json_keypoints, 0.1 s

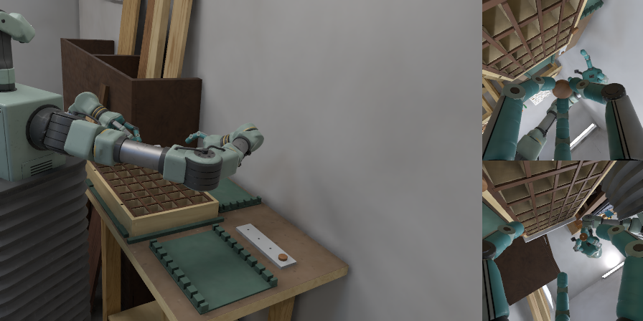R 417 -359 202, 0 87 -49, -48 43 77, 102, tips 0 -65 147, 50 29 147, -48 27 147. L 395 -142 202, 0 -91 -41, 98 -8 17, 23, tips 0 19 146, 17 -10 146, -17 -10 146. Base. Camera -691 -1046 715, 85 38 -37, 44 -89 11
{"right": {"points": [416.2, -464.1, 260.4, 445.8, -385.4, 155.3, 387.7, -332.9, 249.0], "thumb": [0.0, -64.8, 147.0], "index": [49.7, 28.8, 146.9], "middle": [-47.7, 27.3, 146.6]}, "left": {"points": [394.3, -33.0, 251.6, 415.6, -144.0, 206.2, 373.6, -140.8, 198.7], "thumb": [0.0, 18.9, 146.0], "index": [17.4, -9.9, 146.4], "middle": [-16.9, -9.5, 146.1]}, "base": [0.0, 0.0, 0.000]}

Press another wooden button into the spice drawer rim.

{"right": {"points": [418.6, -482.4, 270.6, 442.1, -413.4, 162.0, 395.4, -358.3, 236.6], "thumb": [0.0, -56.3, 147.0], "index": [39.9, 22.9, 146.9], "middle": [-37.7, 21.3, 146.6]}, "left": {"points": [391.9, -26.6, 258.6, 405.5, -132.1, 201.1, 377.9, -128.9, 195.8], "thumb": [0.0, 11.5, 143.4], "index": [6.4, -3.9, 141.4], "middle": [-8.7, -4.6, 142.6]}}
